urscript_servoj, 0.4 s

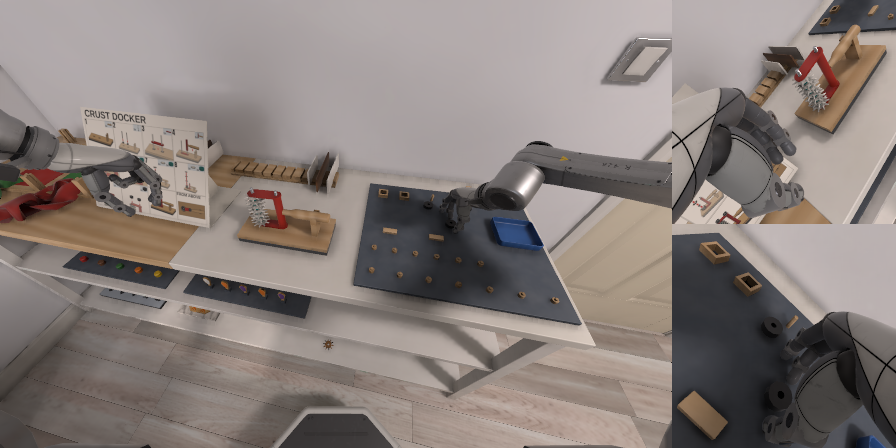R joints 67 78 -77 101 -117 47 -129, 633 -338 31, 0 0 -100, 100 2 0, 56, tips 14 20 134, 25 106 136, 7 79 135, -11 44 70. L joints 117 107 -126 107 -55 43 145, 511 406 204, 0 0 -100, -78 62 0, 30, tips 15 -28 135, 26 -74 136, 7 -74 135, -11 -44 71. Torso joints 632. Base. Head 0 46. Camera 135 1 532, 70 0 -72, 0 -100 0
servoj([1.1777, 1.3603, -1.3494, 1.7607, -2.0472, 0.8187, -2.2523]) # right
rq_move(117) # right
set_thumb([0.014, 0.020, 0.134]) # right
set_index([0.025, 0.106, 0.136]) # right
set_middle([0.007, 0.079, 0.135]) # right
set_ring([-0.011, 0.044, 0.070]) # right
servoj([2.0360, 1.8665, -2.2042, 1.8742, -0.9555, 0.7534, 2.5223]) # left
rq_move(182) # left
set_thumb([0.015, -0.028, 0.135]) # left
set_index([0.026, -0.074, 0.136]) # left
set_middle([0.007, -0.074, 0.135]) # left
set_ring([-0.011, -0.044, 0.071]) # left
set_torso([0.632])
set_base([0.000, 0.000, 0.0000])
set_head([0.0024, 0.7970])

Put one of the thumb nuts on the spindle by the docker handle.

servoj([1.1739, 1.3589, -1.3504, 1.7589, -2.0519, 0.8151, -2.2506]) # right
rq_move(133) # right
set_thumb([0.013, 0.021, 0.134]) # right
set_index([0.025, 0.094, 0.135]) # right
set_middle([0.007, 0.080, 0.135]) # right
set_ring([-0.011, 0.043, 0.071]) # right
set_base([0.000, 0.000, 0.0002])
set_head([0.0035, 0.7967])
